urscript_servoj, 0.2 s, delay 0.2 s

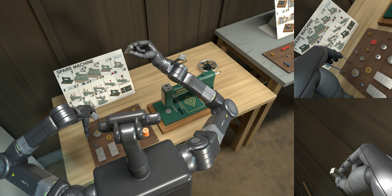R joints 63 53 -25 121 -123 13 -72, 466 -138 523, 5 95 31, 89 -18 42, 2, tips 15 34 124, 16 57 126, 7 45 63, -10 43 56, -22 42 51. L joints 95 44 -50 132 81 -101 56, 384 122 266, 0 0 -100, -91 42 0, 96, tips 15 12 123, 21 -106 124, 4 -106 125, -13 -107 122, -28 -104 102. Torso joints 205. Base. Camera -244 29 1036, 64 -19 -75, -37 -93 -8
servoj([1.1047, 0.9178, -0.4313, 2.1150, -2.1508, 0.2267, -1.2496]) # right
rq_move(251) # right
set_thumb([0.015, 0.034, 0.124]) # right
set_index([0.016, 0.057, 0.126]) # right
set_middle([0.007, 0.045, 0.063]) # right
set_ring([-0.010, 0.043, 0.056]) # right
set_little([-0.022, 0.042, 0.051]) # right
servoj([1.6540, 0.7742, -0.8736, 2.3025, 1.4187, -1.7662, 0.9840]) # left
rq_move(0) # left
set_thumb([0.015, 0.012, 0.123]) # left
set_index([0.021, -0.106, 0.124]) # left
set_middle([0.004, -0.106, 0.125]) # left
set_ring([-0.013, -0.107, 0.122]) # left
set_little([-0.028, -0.104, 0.102]) # left
set_torso([0.205])
set_base([0.000, 0.000, 0.0000])

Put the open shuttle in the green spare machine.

servoj([0.9411, 0.5972, 0.0147, 2.0982, -2.2840, 0.6028, -0.7684]) # right
rq_move(255) # right
set_thumb([0.016, 0.045, 0.120]) # right
set_index([0.018, 0.046, 0.122]) # right
set_little([-0.021, 0.042, 0.051]) # right
servoj([1.6536, 0.7746, -0.8741, 2.3043, 1.4183, -1.7663, 0.9851]) # left
set_base([0.000, 0.000, -0.0003])
